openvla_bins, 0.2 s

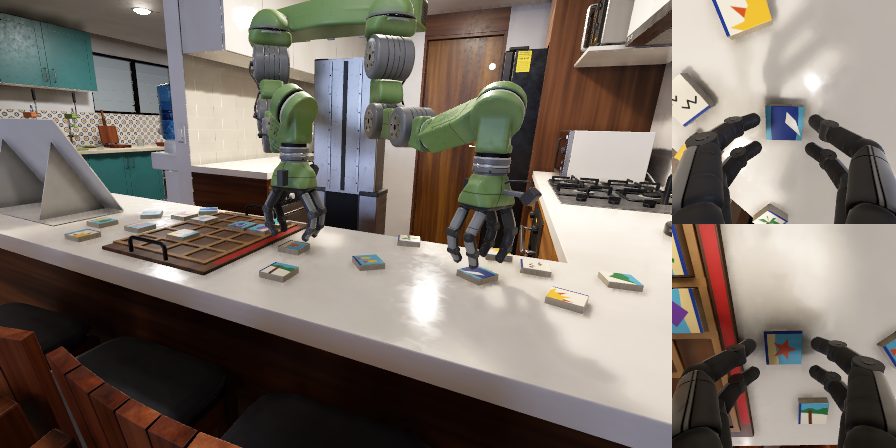R -90 14 785, -3 97 25, 90 13 -41, 61, tips 18 -38 147, 18 38 147, -18 38 146, -18 -38 146. L 262 57 663, -2 97 26, -87 11 -48, 53, tips 19 35 147, 18 -35 146, -18 -34 147, -18 34 147. Base. Camera 1225, 2 -97 -26

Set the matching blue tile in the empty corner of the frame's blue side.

127 136 130 128 128 128 123 128 128 128 128 128 128 128 128 128 128 128 128 128 128 128 128 128 128 108 128 128 128 128 128 128 128 128 128 128 128 128 128 128 128
